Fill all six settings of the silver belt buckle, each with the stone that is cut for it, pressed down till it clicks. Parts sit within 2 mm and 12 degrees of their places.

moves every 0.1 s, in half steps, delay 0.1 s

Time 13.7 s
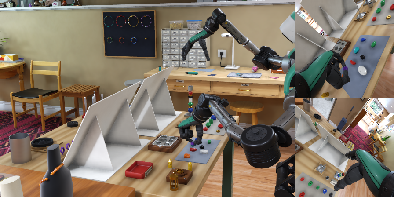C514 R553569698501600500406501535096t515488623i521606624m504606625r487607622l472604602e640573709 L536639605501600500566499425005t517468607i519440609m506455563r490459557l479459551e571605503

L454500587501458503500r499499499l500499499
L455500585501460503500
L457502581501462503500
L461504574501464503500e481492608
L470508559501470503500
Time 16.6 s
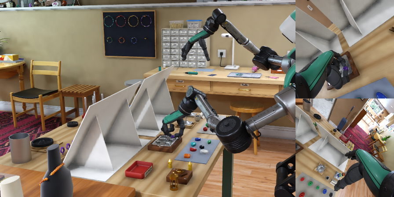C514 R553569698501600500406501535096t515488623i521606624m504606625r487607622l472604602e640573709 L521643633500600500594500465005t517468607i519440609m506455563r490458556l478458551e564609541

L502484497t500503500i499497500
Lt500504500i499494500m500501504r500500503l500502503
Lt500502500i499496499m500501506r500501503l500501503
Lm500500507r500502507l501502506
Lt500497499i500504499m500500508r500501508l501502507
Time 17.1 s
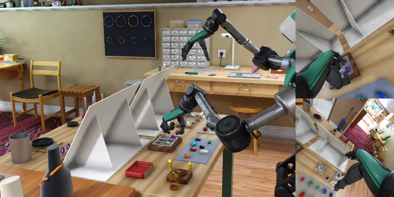C514 R553569698501600500406501535096t515488623i521606624m504606625r487607622l472604602e640573709 L521641633500600500594500465012t517472607i518435608m506456567r490459559l478459553e564609541

L501504498t500494500i500505500
L502506497i500505500r500500503
L502514497i500505500
L502518497i501505500
L502516497t500499500i500505500
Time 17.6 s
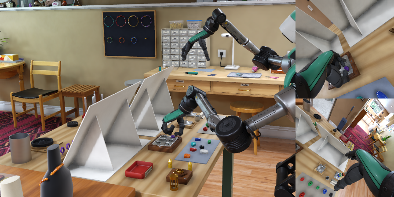C514 R553569698501600500406501535096t515488623i521606624m504606625r487607622l472604602e640572709 L521643633500600500594500465002t517466607i518441608m507456574r490460566l479461560e564609541

L502508497t500502499i500501499
L502498497t501498498i501503498m500500499r500500499l500500499
L502488497m500500497r500500497l501500497
L502486497i501504499
Lt500497499i500504499m500500497r500500497l501500497
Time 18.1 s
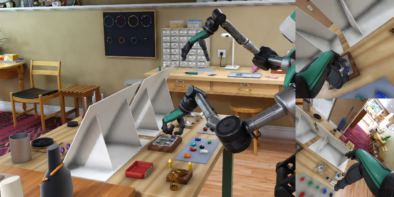C514 R553569698501600500406501535096t515488623i521606624m504606625r487607622l472604602e640573709 L521641633500600500594500465000t518465605i519445606m507456571r490460563l479461557e564609541

Lt499500502i499500502m500500503r500500503l500500502
Lt500497502i500503502
L504500497t500503501i499493501m500500502r500500502l500500502
L515492497t500507501i499490500m500500501r500500501l500500501
L532484495
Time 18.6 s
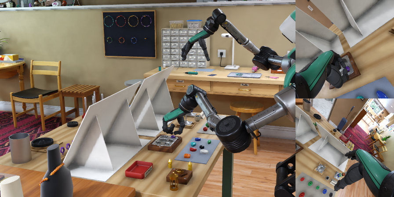C514 R553569698501600500406501535096t515488623i521606624m504606625r487607622l472604602e640572709 L522641633500600500594500465000t518464606i519443608m507457573r490460566l479461559e564609541

L562486491500504500500t500505500
L592496487500508500500e505510482
L606502486500508500500i500499500
L608508487501508498500
L600522489501508498500
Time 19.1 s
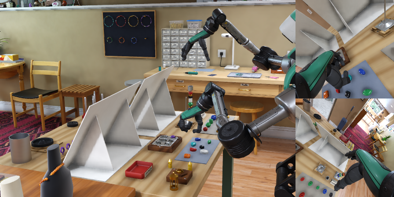C514 R553569698501600500406501535096t515488623i521606624m504606625r487607622l472604602e640573709 L542639631499600500592501461009t518471607i518436608m507457574r490460566l479461560e566612536

L588534489498506499500
L564536492498504499500
L542530494498504499500
L521518496
hold
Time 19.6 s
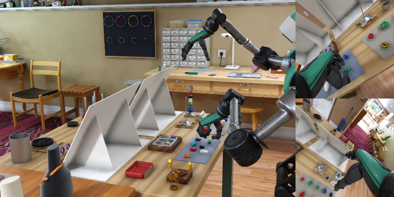C514 R553569698501600500406501535096t515488623i521606624m504606625r487607622l472604602e640573709 L560646629500600500590500456010t518471607i518435608m507457574r490460566l479461560e571618534

L502504497
hold
L501502498
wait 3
L497508496
L495516497e498496499
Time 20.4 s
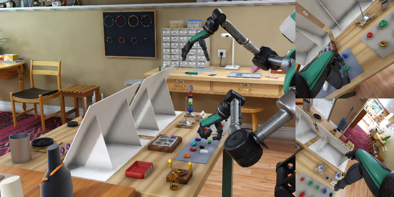C514 R553569698501600500406501535096t515488623i521606624m504606625r487607622l472604602e640573709 L560646629500600500590500456010t518471607i518435608m507457574r490460566l479461560e571619534

L495516497e497496501
L499510497
hold
hold
hold
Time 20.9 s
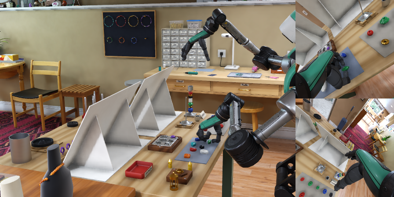C514 R553569698501600500406501535096t515488623i521606624m504606625r487607622l472604602e640572709 L559649629500600500590500456010t518471607i518435608m507457574r490460566l479461560e571618533

Lt500495500i500505500
hold
Li501505500
Lt500498500i501505500
Li501505500
Lt500502499i500501499
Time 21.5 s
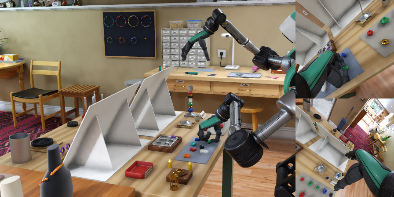C514 R553569698501600500406501535096t515488623i521606624m504606625r487607622l472604602e640572709 L559649629500600500590500456002t518466607i519441609m507457574r490460566l479461560e571618533

Lt500499498i500503498m500500498r500500498l500499498
Lm500500497r500500497
Lt500496499i500504499m500500497r500500497l501500497
Li501505498m500500497r500500497l501500498
Lm500500497r500500497l501499498
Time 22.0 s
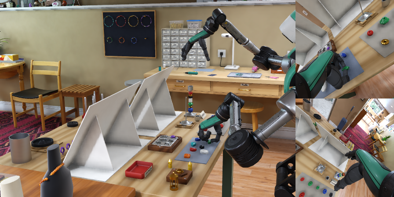C514 R553569698501600500406501535096t515488623i521606624m504606625r487607622l472604602e640572709 L559649629500600500590500456002t517467606i518443608m507457571r490460563l479461557e571618533

Li501504498m500500497r500500497l500500498
Lm500500497l500500498
Lm500500497r500499498l500499498
L499498497m500499498
L501490498
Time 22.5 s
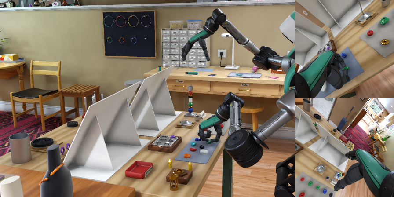C514 R553569698501600500406501535096t515488623i521606624m504606625r487607622l472604602e640572709 L559649629500600499590500456002t517466607i519443608m507456566r490459559l479459554e571618533

L501478498r500499499l500500499
L491466500502504501500
L476452503502512501500
L451458505501526498500
L423478510499544497500
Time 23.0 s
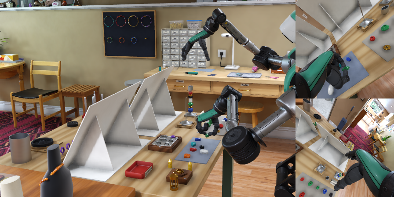C514 R553569698501600500406501535096t515488623i521606624m504606625r487607622l472604602e640572709 L554639630500600500585500448002t517466607i519443608m507456566r490458558l478459553e568614533

L405496514500554500500e476460482
L401500514502556501500t501495497m500500499r500499499
L401500514503554499500i501505497m500500498r500499498l500499499
L400500515503554499500t501494497i501506497
L403500515503554499500t500493496i501507496m500499498l500499499
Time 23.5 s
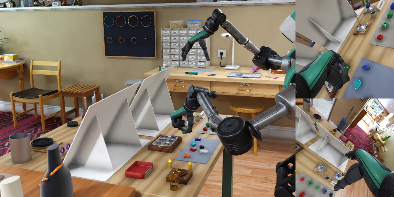C514 R553569698501600500406501535096t515488623i521606624m504606625r487607622l472604602e640572709 L528639634501600499550499413002t518466607i519443608m507456564r490458557l478458552e562605532

L410502514503550499500t500492496i501508496
L431506510503538502500
L459516505503524502500r499499499
L481518501502512501500
hold
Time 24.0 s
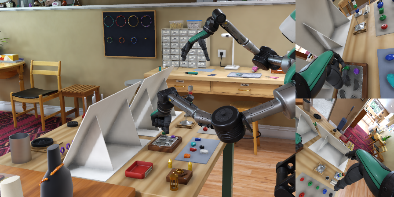C514 R553569698501600500406501535096t515488623i521606624m504606625r487607622l472604602e640572709 L512641637501600500522500402002t518466607i518443608m507455563r490457556l478458551e560601542

Lt500494497i501507496
Lt500496498i501505497
Lt500497498i501504497m500501501
Lr500501501l501501501
L501502498m500501502
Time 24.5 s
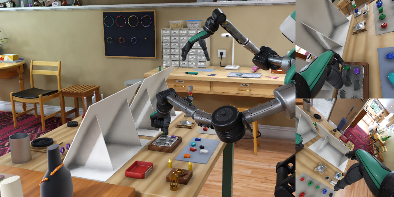C514 R553569698501600500406501535096t515488623i521606624m504606625r487607622l472604602e640572709 L512641637500600500522500402002t518466607i518443608m507455564r489457556l478458551e560601542

Li501504498
hold
hold
L499504497502502501500
L497506498
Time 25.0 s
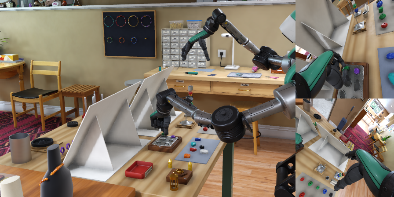C514 R553569698501600500406501535096t515488623i521606624m504606625r487607622l472604602e640572709 L512641637500600500521500402002t518466606i519443608m507456565r490458557l478459552e560601542

L497508498
L499508497
L502508497
L502508497
hold
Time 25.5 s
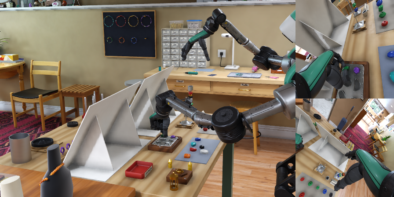C514 R553569698501600500406501535096t515488623i521606624m504606625r487607622l472604602e640572709 L511643637500600500521500402002t518466606i519443608m507456565r490458557l478459552e561602542

hold
L501502498
hold
hold
Lt500498499i500503498r500500501
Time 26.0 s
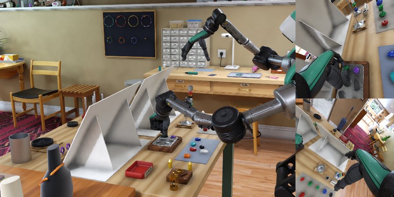C514 R553569698501600500406501535096t515488623i521606624m504606625r487607622l472604602e640572709 L511644637500600500521500402002t518466606i519443608m507456565r490458557l478459552e561602542

Lt500499500i500501500r500500501
L502494497t500501500i500499500r500500499
L502484497t500502500i500498500r500500499
L502486497t500503500i500497500
Lt500504500i499494500m500501503r500500502l500500502
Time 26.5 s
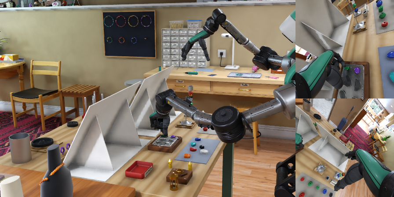C514 R553569698501600500406501535096t515488623i521606624m504606625r487607622l472604602e640572709 L511641637500600500521501402005t517468606i518441608m507456565r490458557l478459552e560601542

Lt500502500m500500506l500500503
Lm500500506r500501506l500501503
Lt500497500i500504500m499500506r500502507l501502506
Lt500495500i501505500
L502506497i501506500
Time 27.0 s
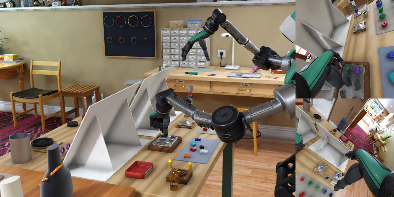C514 R553569698501600500406501535096t515488623i521606624m504606625r487607622l472604602e640572709 L511641637500600500521500402007t517469607i518438608m506457573r490460564l479461558e560601542

L502514497t500497500i501506500
L500518496i500506500
L501514498t500498500i500506500
L502510497t500501499i500502499
L501500494498500499500t501498498i501504498m500500499r500500499l500500499
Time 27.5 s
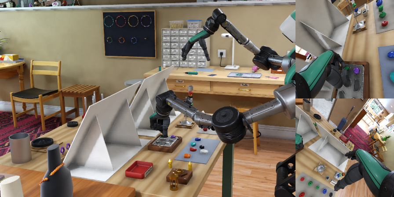C514 R553569698501600500406501535096t515488623i521606624m504606625r487607622l472604602e640572709 L511643637500600501521501402000t517466607i518444609m506457574r490460566l479461560e561602542

L501492494m500500497r500500497l500500498
L502488497t500497499i501505498l501500497
L502492497t500497499i500504498m500500497r500500497
Lt500497499i500504498m500500497r500499497l501499498
Lt500497501i500501501m500500504r500500503l500500503
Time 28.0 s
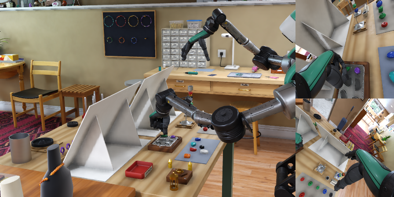C514 R553569698501600500406501535096t515488623i521606624m504606625r487607622l472604602e640572709 L511641637500600500521500402000t518463605i519449606m506457570r490460562l479461557e560601542

L504500497t500503502i499492502m500500502r500500502l500500502
L511492492t500508501i498486501m500500502r500500502
L522484485500496500500t499510501i498487500m500500502r500500502l500500501
L546486471500490500500t500507501m500500502e499504452
L569494458500484500500t500503500
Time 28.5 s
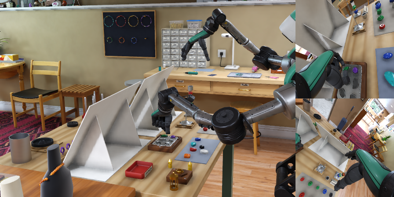C514 R553569698501600500406501535096t515488623i521606624m504606625r487607622l472604602e640572709 L516639634500600500524500403010t517471607i517435608m506457573r490460566l479461559e560602536

L583502450500482500500m500499501
L588502448500482500500
L588506448500482500500
L584512451499482497500
L577524456499484497500
